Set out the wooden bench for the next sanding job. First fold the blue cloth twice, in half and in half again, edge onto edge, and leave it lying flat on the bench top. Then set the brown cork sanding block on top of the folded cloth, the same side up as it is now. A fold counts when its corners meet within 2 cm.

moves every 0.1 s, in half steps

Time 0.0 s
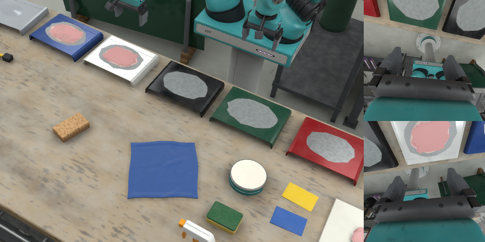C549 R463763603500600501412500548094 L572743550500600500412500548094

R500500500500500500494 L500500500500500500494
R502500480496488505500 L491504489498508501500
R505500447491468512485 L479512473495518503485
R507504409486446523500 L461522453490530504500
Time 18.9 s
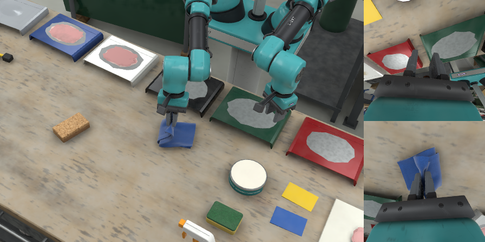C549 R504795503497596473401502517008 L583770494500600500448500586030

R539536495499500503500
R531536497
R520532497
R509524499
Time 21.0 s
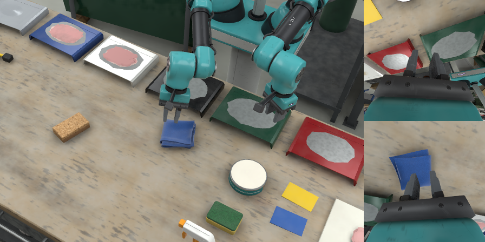C549 R498791505485594470401484499026 L583770494500600500448500586030

R356500503492446552500
R338502502491442557492
R331500501490442560500
R333502500493444556497
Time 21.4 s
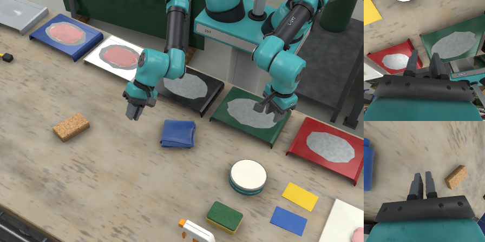C549 R464791506464581454424446463010 L583770494500600500448500586030

R337502500492448552500
R352506500491456543495
R367508503494466532500
R389516503497478521500
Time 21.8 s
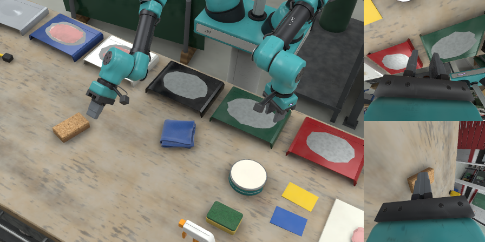C549 R433792506459567438460426446000 L583770494500600500448500586030

R412526503
R437534501
R458534500498500501500
R475526501
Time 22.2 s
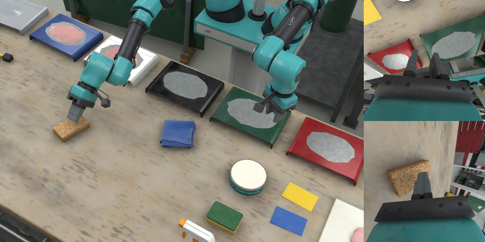C549 R418798507459565436466424445000 L583770494500600500448500586030

R490512499
hold
hold
hold
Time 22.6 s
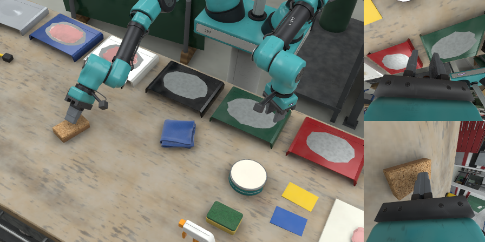C549 R417800507459564436466423445000 L583770494500600500448500586030

R500504500
R500512500502500499500
R498514501
R500510500
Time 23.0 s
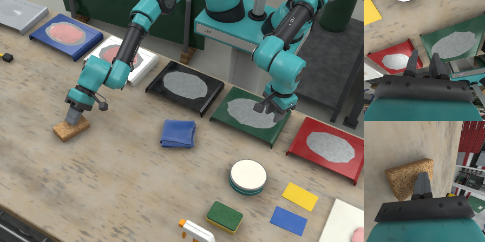C549 R416802507459565436465424445000 L583770494500600500448500586030

R500506500
R500506500
R503504505503500498500
R508506514508500495500
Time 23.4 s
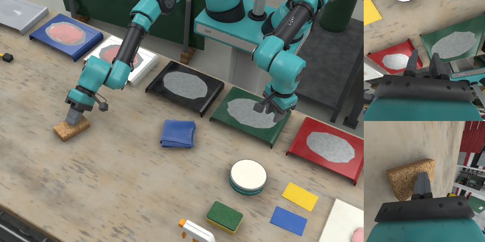C549 R417803508460566437465425444000 L583770494500600500448500586030

R515506524514500492500
R521508534520500487500
R527510540525500484500
R528510541525500484500
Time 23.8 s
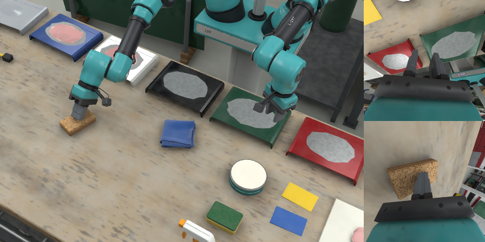C549 R422803515466578448458438434000 L583770494500600500448500586030

R526510542525500484500
R526512542527500483500
R524510539524500485500
R519510531519500488500
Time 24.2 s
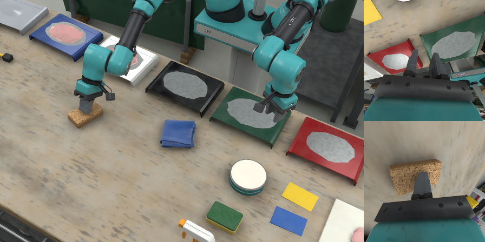C549 R427803524475589462452455425000 L583770494500600500448500586030

R513510520513500490500
hold
hold
hold
